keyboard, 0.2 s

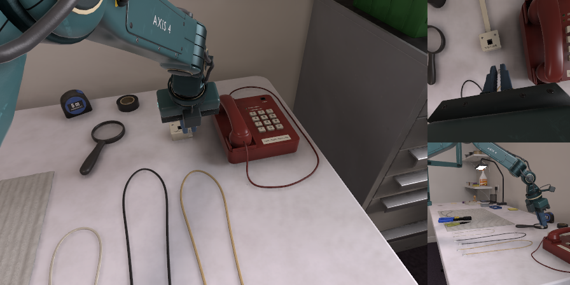R -65 404 497, -9 92 38, 97 0 23, 8. Camera 489, -2 67 74, 100 3 0

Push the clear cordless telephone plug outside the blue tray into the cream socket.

> a16 f11 w31 x8
